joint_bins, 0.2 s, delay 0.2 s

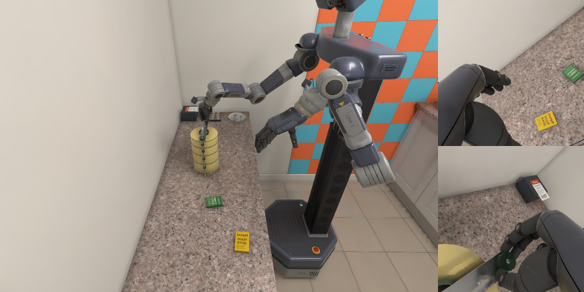R joints -8 58 -39 59 -5 -110 88, 603 -83 257, 0 0 -100, 51 -86 0, 21, tips 16 27 124, 24 63 126, 6 63 126, -10 40 66, -21 40 59. L joints -85 -66 142 120 83 -109 9, 321 401 434, 0 0 -100, -100 0 0, 96, tips 15 12 123, 21 -106 124, 4 -106 125, -13 -107 122, -28 -104 102. Torso joints 711. Base. Camera 474 1012 872, 4 -81 -58, -100 -3 -3

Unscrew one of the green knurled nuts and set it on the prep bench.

140 124 119 144 137 139 105 8 128 130 127 128 128 128 128 127 128 128 128 126 128 128 127 128 128 128 128 128 128 128 255 128 128 128 128 128 128 128 128 128 128 128 128 128 128 128 127 128 128 128
